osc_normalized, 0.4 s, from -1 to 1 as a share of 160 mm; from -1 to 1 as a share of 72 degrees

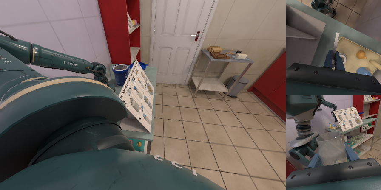R 284 -274 111, -23 97 -10, 97 23 1, 64. L 171 493 121, -7 -12 -99, -80 60 -1, 9. Base. Head 50 42. Camera 82 65 538, 48 57 -67, 77 -64 0

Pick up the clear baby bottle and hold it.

[0.002, 0.000, 0.001, 0.000, 0.000, 0.000, 0.02, 0.000, 0.000, 0.000, 0.000, 0.000, 0.000, 0.89, -0.028, 0.032, -0.012, 0.000, 0.000]
